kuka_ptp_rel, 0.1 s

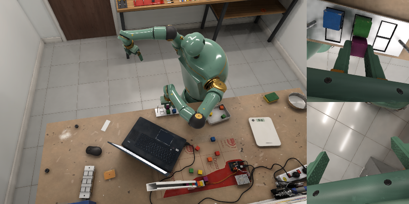R joints 169 -23 146 88 -11 114 87, 506 -266 1023, -28 0 -96, -41 91 12, 110. L joints 122 35 -103 129 124 -95 14, 425 115 810, 0 0 -100, 96 -29 0, 24. Torso joints 139. Base. Camera 839 718 2036, -23 -47 -85, -90 44 0

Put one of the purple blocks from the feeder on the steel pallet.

L: PTP_REL {A1 -0.43, A2 0.30, A3 -0.18, A4 0.08, A5 -0.60, A6 0.10, A7 -0.18}
L: GRIP(14.2)
